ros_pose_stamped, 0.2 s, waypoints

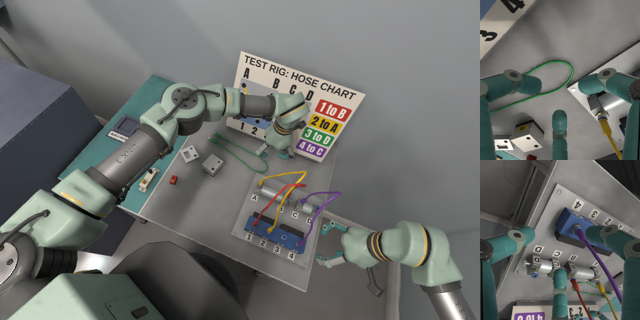R 474 -196 134, -12 26 -96, -29 92 28, 65, tips 0 -40 146, 35 20 147, -35 20 146. L 633 116 98, 0 0 -100, 17 -99 0, 44, tips 0 30 132, 26 -15 132, -26 -15 132. Base. Camera 223 -6 765, 41 25 -88, 65 -76 9
right_pose: {position: {x: 0.4744, y: -0.1955, z: 0.1341}, orientation: {x: 0.153, y: -0.978, z: -0.137, w: 0.039}}
right_gripper: {position: 0.0645}
right_thumb: {thumb_x: 0.0000, thumb_y: -0.0401, thumb_z: 0.1462}
right_index: {index_x: 0.0352, index_y: 0.0200, index_z: 0.1465}
right_middle: {middle_x: -0.0349, middle_y: 0.0201, middle_z: 0.1464}
left_pose: {position: {x: 0.6327, y: 0.1156, z: 0.0984}, orientation: {x: -0.997, y: -0.084, z: 0.000, w: 0.002}}
left_gripper: {position: 0.0440}
left_thumb: {thumb_x: 0.0000, thumb_y: 0.0300, thumb_z: 0.1324}
left_index: {index_x: 0.0258, index_y: -0.0152, index_z: 0.1323}
left_middle: {middle_x: -0.0258, middle_y: -0.0154, middle_z: 0.1322}
base: {forward: 0.0000, left: 0.0000, turn_left: 0.000}

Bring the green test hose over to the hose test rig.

right_pose: {position: {x: 0.4745, y: -0.1953, z: 0.1340}, orientation: {x: 0.153, y: -0.978, z: -0.139, w: 0.038}}
right_gripper: {position: 0.0641}
right_thumb: {thumb_x: 0.0000, thumb_y: -0.0399, thumb_z: 0.1461}
right_index: {index_x: 0.0352, index_y: 0.0197, index_z: 0.1464}
right_middle: {middle_x: -0.0349, middle_y: 0.0203, middle_z: 0.1463}
left_pose: {position: {x: 0.6316, y: 0.1156, z: 0.0831}, orientation: {x: -0.996, y: -0.087, z: 0.001, w: 0.001}}
left_gripper: {position: 0.0339}
left_thumb: {thumb_x: 0.0000, thumb_y: 0.0240, thumb_z: 0.1324}
left_index: {index_x: 0.0218, index_y: -0.0132, index_z: 0.1322}
left_middle: {middle_x: -0.0218, middle_y: -0.0124, middle_z: 0.1322}
